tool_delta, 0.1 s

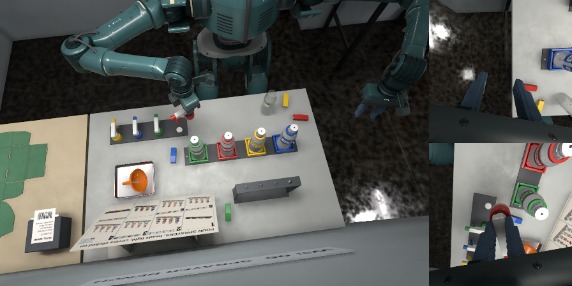R -102 759 400, 0 100 0, 54 1 -84, 15. L 497 767 380, -2 99 -14, -99 0 13, 40. Base. Camera 1021, -1 94 34, 100 1 0

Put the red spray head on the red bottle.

R512515492500500470494 L500500500 B500500500
